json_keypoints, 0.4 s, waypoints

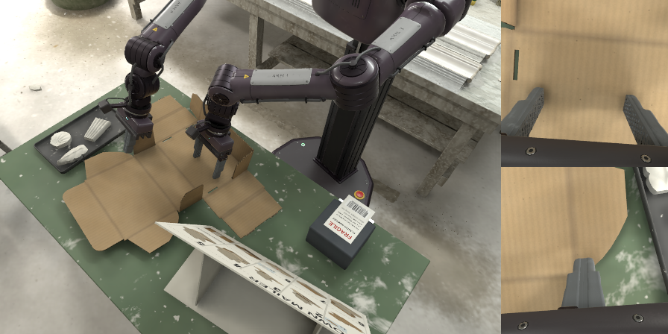R 740 -161 864, 43 1 -90, 2 -100 0, 0. L 586 1 837, 32 1 -95, 2 -100 0, 84. Base. Camera 904 566 1690, -39 -45 -80, -78 62 3
{"right": {"points": [689.0, -161.6, 972.5, 740.0, -150.9, 864.0, 740.4, -170.9, 864.0]}, "left": {"points": [547.8, 0.7, 950.7, 587.3, -50.7, 837.1, 585.3, 53.6, 837.1]}, "base": [0.0, 0.0, 0.000]}

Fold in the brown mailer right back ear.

{"right": {"points": [671.2, -161.8, 1000.8, 713.1, -151.3, 888.4, 713.5, -171.3, 888.4]}, "left": {"points": [548.3, 2.1, 932.4, 586.8, -49.4, 818.4, 584.7, 55.0, 818.4]}, "base": [-0.2, 0.0, -0.001]}
